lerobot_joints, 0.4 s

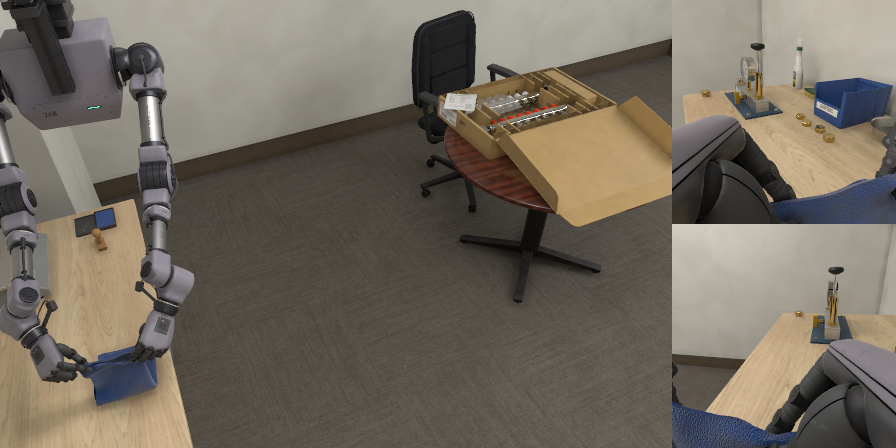R joints 43 -7 34 46 -36 -17, 700 -49 142, 8 63 -77, 99 5 14, 1, tips 15 30 125, 20 46 124, 5 45 63, -12 43 56, -28 40 50. L joints 41 -5 39 46 -40 -17, 695 71 142, 7 -63 -78, -99 6 -13, 1, tips 14 -29 125, 20 -45 124, 5 -45 63, -12 -43 56, -28 -40 51. Torso joints 718. Base. Camera 1688 397 1322, -74 17 -65, 25 97 -4
{"right_j1.pos": 43.4, "right_j2.pos": -6.9, "right_j3.pos": 33.9, "right_j4.pos": 46.4, "right_j5.pos": -36.3, "right_j6.pos": -17.2, "right_grip.pos": 1, "right_thumb_x.pos": 14.7, "right_thumb_y.pos": 29.6, "right_thumb_z.pos": 124.6, "right_index_x.pos": 20.3, "right_index_y.pos": 45.9, "right_index_z.pos": 124.0, "right_middle_x.pos": 5.0, "right_middle_y.pos": 44.7, "right_middle_z.pos": 62.7, "right_ring_x.pos": -11.8, "right_ring_y.pos": 42.7, "right_ring_z.pos": 55.6, "right_little_x.pos": -27.7, "right_little_y.pos": 40.1, "right_little_z.pos": 50.5, "left_j1.pos": 41.0, "left_j2.pos": -5.0, "left_j3.pos": 38.8, "left_j4.pos": 46.2, "left_j5.pos": -39.9, "left_j6.pos": -16.6, "left_grip.pos": 1, "left_thumb_x.pos": 14.2, "left_thumb_y.pos": -29.3, "left_thumb_z.pos": 124.6, "left_index_x.pos": 20.3, "left_index_y.pos": -45.5, "left_index_z.pos": 123.9, "left_middle_x.pos": 5.0, "left_middle_y.pos": -44.6, "left_middle_z.pos": 62.9, "left_ring_x.pos": -11.8, "left_ring_y.pos": -42.6, "left_ring_z.pos": 55.6, "left_little_x.pos": -27.8, "left_little_y.pos": -40.3, "left_little_z.pos": 50.8, "t1.pos": 717.8, "forward.pos": 0.0, "left.pos": 0.0, "turn_left.pos": 0.0}

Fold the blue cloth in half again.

{"right_j1.pos": 44.9, "right_j2.pos": -6.8, "right_j3.pos": 31.1, "right_j4.pos": 47.5, "right_j5.pos": -35.2, "right_j6.pos": -18.5, "right_grip.pos": 0, "right_thumb_x.pos": 16.1, "right_thumb_y.pos": 44.2, "right_thumb_z.pos": 120.7, "right_index_x.pos": 19.3, "right_index_y.pos": 34.4, "right_index_z.pos": 119.3, "right_middle_x.pos": 5.0, "right_middle_y.pos": 44.7, "right_middle_z.pos": 62.8, "right_ring_x.pos": -11.8, "right_ring_y.pos": 42.7, "right_ring_z.pos": 55.6, "right_little_x.pos": -27.7, "right_little_y.pos": 40.1, "right_little_z.pos": 50.5, "left_j1.pos": 42.0, "left_j2.pos": -5.0, "left_j3.pos": 37.1, "left_j4.pos": 46.5, "left_j5.pos": -39.3, "left_j6.pos": -17.2, "left_grip.pos": 0, "left_thumb_x.pos": 16.3, "left_thumb_y.pos": -43.3, "left_thumb_z.pos": 120.9, "left_index_x.pos": 19.3, "left_index_y.pos": -34.8, "left_index_z.pos": 119.1, "left_middle_x.pos": 5.0, "left_middle_y.pos": -44.6, "left_middle_z.pos": 62.9, "left_ring_x.pos": -11.8, "left_ring_y.pos": -42.6, "left_ring_z.pos": 55.6, "left_little_x.pos": -27.8, "left_little_y.pos": -40.3, "left_little_z.pos": 50.8, "t1.pos": 717.5, "forward.pos": 0.0, "left.pos": 0.0, "turn_left.pos": 0.0}
